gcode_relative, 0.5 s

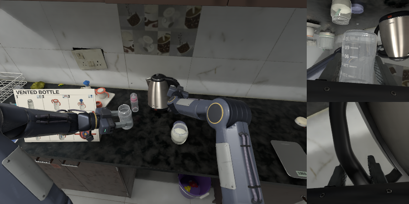R 794 -57 181, 97 -9 -25, 15 96 23, 35. L 464 183 240, 53 -76 -38, 82 57 0, 56. Base. Head 7 43. Camera 58 11 737, 72 9 -68, 12 -99 0

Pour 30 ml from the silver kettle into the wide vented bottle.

T1 G91 G1 X-0.4 Y-2.8 Z-7.7 A0.3 B-2.3 C0.7 S1.4
T2 G91 G1 X0.0 Y0.0 Z0.0 A0.0 B0.0 C0.0 S46.1
